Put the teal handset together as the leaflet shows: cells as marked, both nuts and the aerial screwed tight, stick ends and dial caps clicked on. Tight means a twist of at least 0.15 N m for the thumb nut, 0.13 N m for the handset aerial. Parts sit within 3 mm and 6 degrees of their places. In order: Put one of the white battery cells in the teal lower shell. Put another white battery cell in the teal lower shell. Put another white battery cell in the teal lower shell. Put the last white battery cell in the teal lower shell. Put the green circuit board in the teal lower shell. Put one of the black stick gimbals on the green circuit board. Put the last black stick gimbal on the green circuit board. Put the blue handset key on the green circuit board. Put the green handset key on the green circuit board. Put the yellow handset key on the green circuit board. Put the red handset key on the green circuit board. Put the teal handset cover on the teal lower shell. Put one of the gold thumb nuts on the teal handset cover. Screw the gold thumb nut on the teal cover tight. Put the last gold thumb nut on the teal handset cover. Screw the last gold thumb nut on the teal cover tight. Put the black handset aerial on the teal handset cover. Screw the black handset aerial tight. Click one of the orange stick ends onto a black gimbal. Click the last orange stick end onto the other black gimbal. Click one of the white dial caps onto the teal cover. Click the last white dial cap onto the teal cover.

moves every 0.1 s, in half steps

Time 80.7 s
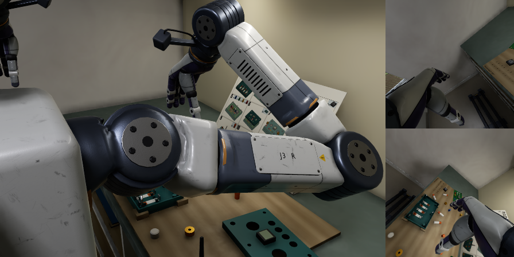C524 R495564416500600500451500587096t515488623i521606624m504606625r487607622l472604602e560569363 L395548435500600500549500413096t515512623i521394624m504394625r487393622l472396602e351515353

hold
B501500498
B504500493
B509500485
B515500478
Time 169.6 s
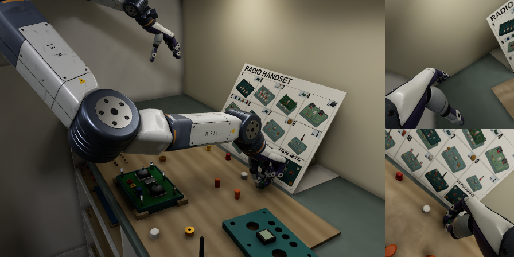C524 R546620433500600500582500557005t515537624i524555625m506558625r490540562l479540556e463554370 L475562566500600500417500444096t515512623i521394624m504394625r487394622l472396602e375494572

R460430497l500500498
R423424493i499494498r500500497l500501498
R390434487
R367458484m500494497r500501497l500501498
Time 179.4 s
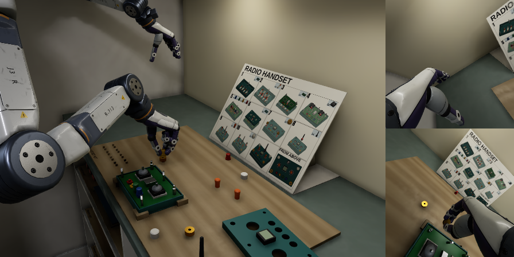C524 R477605448501600500582499557005t515536624i524556626m507555626r490542556l478542551e434565357 L474562566500600500417500444096t515512623i521394624m504394625r487394622l472396602e375494572

R408504389
R417514399
R434528421
R456536448
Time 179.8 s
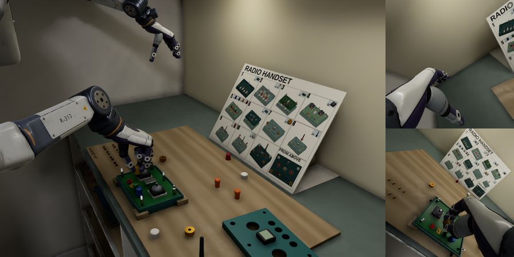C524 R462609430501600500582499557005t515536624i524556626m507555626r490542556l478542551e421552337 L474562566500600500417500444096t515512623i521394624m504394625r487394622l472396602e375494572

R478530475e484480480
R493520491e500494494
R500514500e504500499
R502510499e499502502
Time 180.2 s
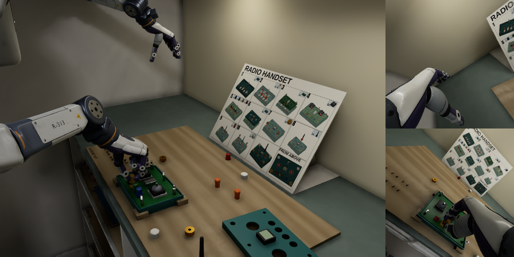C524 R461613428500600500582500557005t515536624i524556626m507555626r490542556l478542551e418550335 L475562566500600500417500444096t515512623i521394624m504394625r487394622l472396602e375494572

R500504500501498502500e499502502
R500502500e498502501
Re500502500
hold
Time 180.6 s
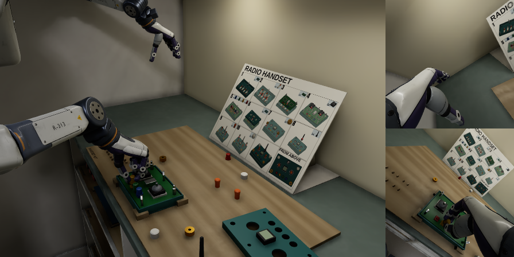C524 R461613428500600500582500557005t515536624i524556626m507555626r490542556l478542551e418550335 L474562566500600500417500444096t515512623i521394624m504394625r487394622l472396602e375494572

R500502500
hold
hold
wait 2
R500502500499502498500
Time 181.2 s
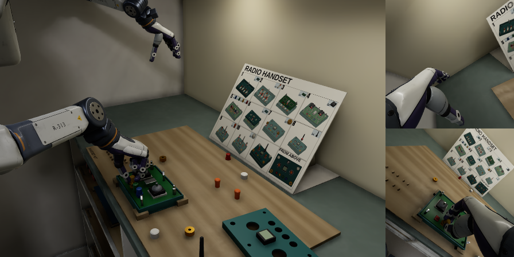C524 R461613428500600500582500557005t515536624i524556626m507555626r490542556l478542551e418550335 L474562566500600500417500444096t515512623i521394624m504394625r487394622l472396602e375494572

R498504501
R498506501
R498508501
R501508502
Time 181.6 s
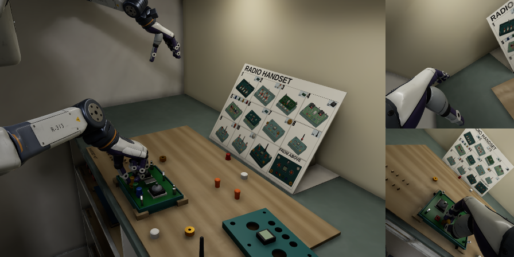C524 R460614428500600500582500557005t515536624i524556626m507555626r490542556l478542551e417551336 L474562566500600500417500444096t515512623i521394624m504394625r487394622l472396602e375494572

R500510500
R500510500
R500510500
R500506500
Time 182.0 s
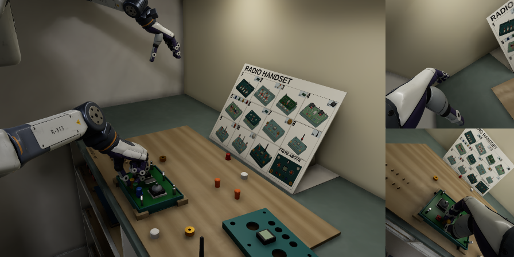C524 R460616429500600500582500557005t515535624i524555626m507555625r490542556l478542551e416552336 L474562566500600500417500444096t515512623i521394624m504394625r487394622l472396602e375494572

R500500500
Rm499495498r500501500
hold
hold
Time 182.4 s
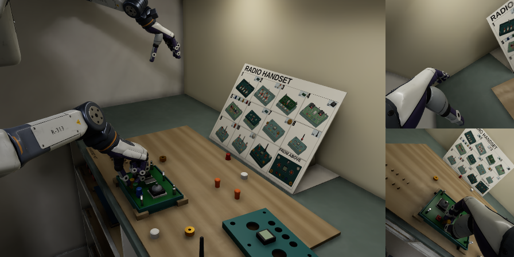C524 R460616429500600500582500557005t515535624i524555626m506555625r490542556l478542551e416552336 L475562566500600500417500444096t515512623i521394624m504394625r487394622l472396602e375494572

hold
hold
Rt500509497i499495498m500496498
R500502500t500503499i500498499m500499499
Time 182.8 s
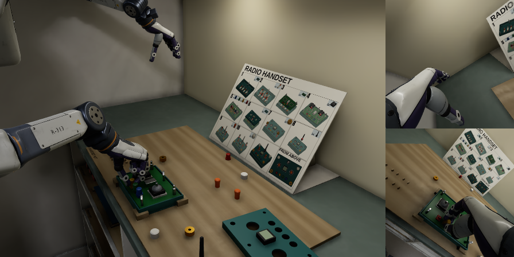C524 R460616429500600500582500557005t515535624i524555626m506555625r490543556l478542551e416552336 L474562566500600500417500444096t515512623i521394624m504394625r487394622l472396602e375494572

Rt500499500i500501500m500501500
R500498500t500497500i500503500m500503500
R500484500t500495500i500505500m500505500
R502468501t500490500i500512500m500512500r500499502l500499501
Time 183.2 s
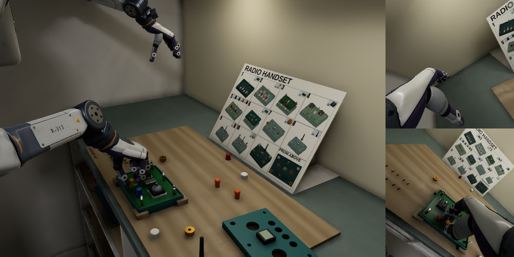C524 R460614429500600500582500557014t515531624i524559626m506559625r490543556l478542551e416551336 L474562566500600500417500444096t515512623i521394624m504394625r487394622l472396602e375494572

R517460510500494500500t500494500i500510500m500510500r500498506l501498505
R536464525500488500500t500498500i500506500m500506500r500500505l500499504
R569478547500478500500i500501500r500499503l500499503
R596490566500468500500i500499500r500500502l500500502
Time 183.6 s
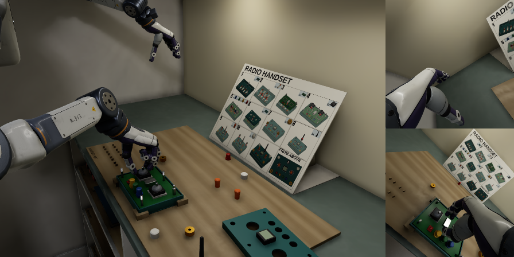C524 R466609433500600500578500562026t515526624i524568626m506567625r490541561l478540555e426551337 L474562566500600500417500444096t515512623i521394624m504394625r487394622l472396602e375494572

R620496580500462500500r500500502
R626498585500460500500r500500502l501500502
R629498588500458500500r500500502
R626498587502458499500r500500502l500500502
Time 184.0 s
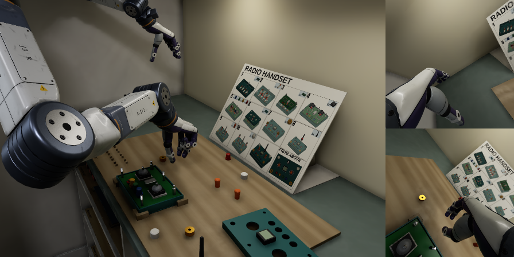C524 R492608450500600499557501582025t515527624i524567626m506567625r490541564l479540558e449552351 L475562566500600500417500444096t515512623i521394624m504394625r487394622l472396602e375494572

R626498587502458499500r500500502
R627500589502458499500l500500501
R626502587500458500500r500499501
R619510583500462500500
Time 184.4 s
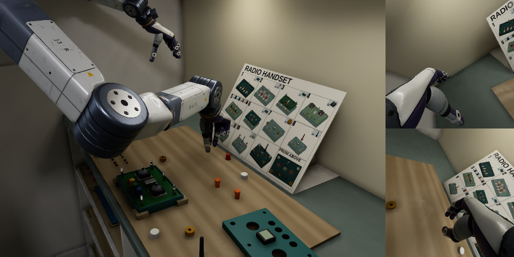C524 R513608465500600499535501594025t515527624i524567626m506567625r490541566l478540559e466551371 L474562566500600500417500444096t515512623i521394624m504394625r487394622l472396602e375494572

R598526568502468499500
R570540551502476499500
R539544528
R516534512499494498500
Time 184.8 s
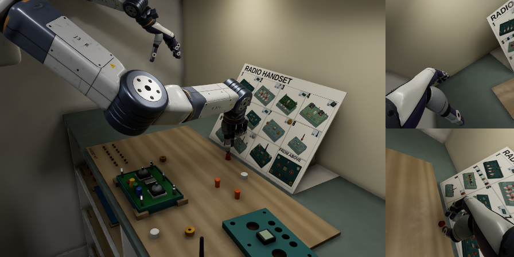C524 R528615476499600500519500598025t515527624i524567626m506567625r490540566l478540559e473551392 L475562566500600500417500444096t515512623i521394624m504394625r487394622l472396602e375494572

R502522501
hold
hold
R500502500
R500502500
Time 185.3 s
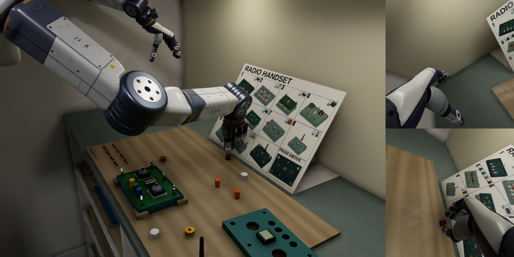C524 R529617476500600500518500598025t515527624i524567626m506567625r490540566l478540559e473552394 L475562566500600500417500444096t515512623i521394624m504394625r487394622l472396602e375494572

hold
hold
R498512501
R499526502
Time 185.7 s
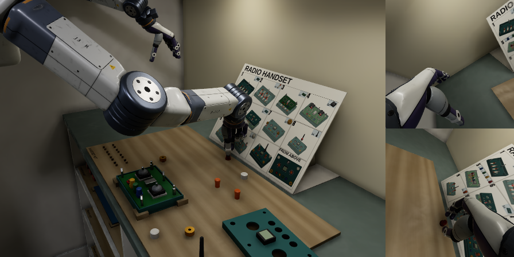C524 R529618476500600500518500598025t515527624i524567626m506567625r490540566l478540559e472552394 L474562566500600500417500444096t515512623i521394624m504394625r487394622l472396602e375494572

R499530502
R501524502
hold
R500506500
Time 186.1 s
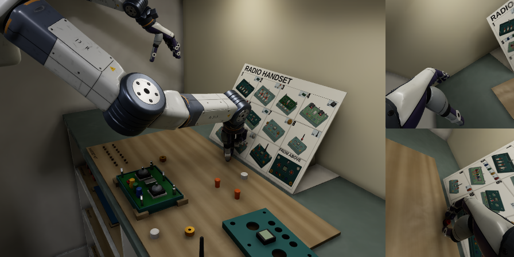C524 R528622476500600500518500598025t515527624i524567626m506567625r490540566l478540559e472553396 L475562566500600500417500444096t515512623i521394624m504394625r487394622l472396602e375494572

hold
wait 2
Rt500505500i500494500m500495500
hold
Rt500505500i500494500m500495500
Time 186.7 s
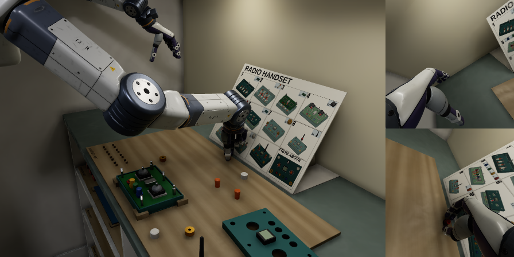C524 R528622476500600500518500598020t515529625i524564626m506565625r490540566l478540559e472553396 L474562566500600500417500444096t515512623i521394624m504394625r487394622l472396602e375494572

Rt500505500i500494500m500495500
Rt500505500i500494500m500495500
Rt500505500i500494500m500495500
Rt500503500i500493500m500495500
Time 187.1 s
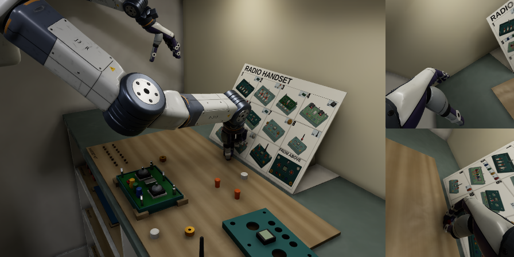C524 R528622476500600500518500598008t515535625i524556626m506559626r490540566l478540559e472553396 L474562566500600500417500444096t515512623i521394624m504394625r487394622l472396602e375494572

Rt500503499i499497499m500499499
Rt501508497i498497498m500498498r500500498l501500499
Rt501513495i498496496m500496497r500500497l501500497
Rt502511496i499497497m500496498r500500497
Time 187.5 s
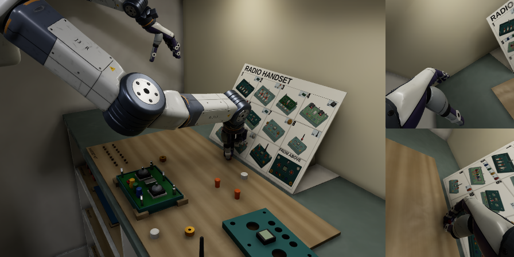C524 R528622476500600500518500598006t515536624i524554627m506558625r490540565l479540558e472553396 L474562566500600500417500444096t515512623i521394624m504394625r487394622l472396602e375494572

R500492500t501507498r500500497l501500498
R499476498r500500497l500500498
R485452490500488500500l500500498
R462428477500470500500r500500497l500500498
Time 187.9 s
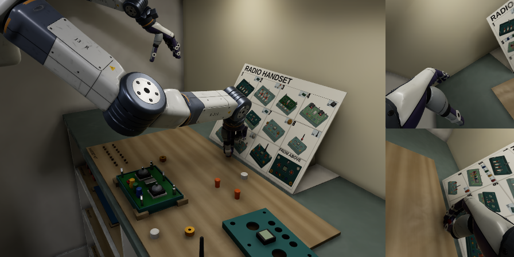C524 R528618476500600500516500599005t515537624i524555625m506558625r490540561l479540555e472552394 L475562566500600500417500444096t515512623i521394624m504394625r487394622l472396602e375494572

R430422457501448502500t501508498l500501498
R402436440501428502500t501509497i499495498m500495498r500501497l500501498
R384460429501414502500t501510497i499494498m500494498l500501498
R379482426501408502500r500501498l500501498
